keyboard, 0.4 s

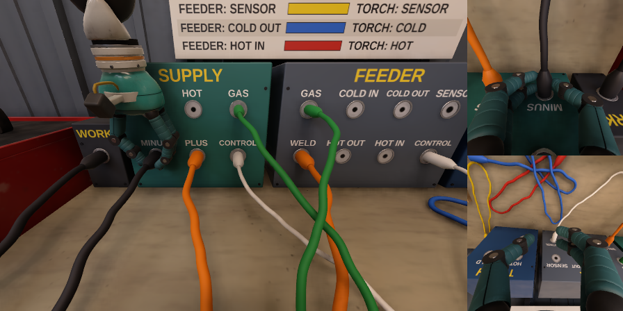R 440 -28 170, -4 98 21, -99 -1 -16, 34, tips 0 -26 146, 12 25 147, -12 25 146. L -152 129 294, 0 99 15, -100 -1 5, 20, tips 0 18 144, 12 -20 146, -12 -19 147. Base. Head 0 23. Camera 210, 0 39 92, 100 0 0

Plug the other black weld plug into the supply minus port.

L> r22 s7 q1 z14 thumb 0 10 0 index 0 -9 0 middle 0 -9 -1
